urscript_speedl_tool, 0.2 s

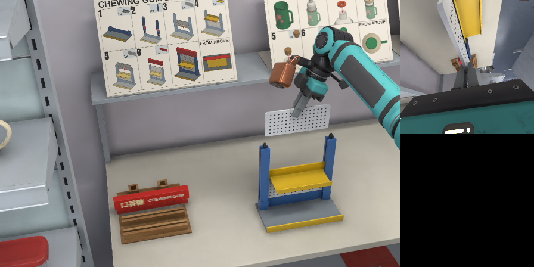R 243 807 1328, -43 90 -9, 19 0 -98, 5. Camera 1168, -2 55 84, 100 4 0

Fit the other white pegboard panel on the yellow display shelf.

speedl(in_tool([0.036, -0.005, 0.030, 0.00, 0.00, 0.00]), a=5)
rq_move(254)
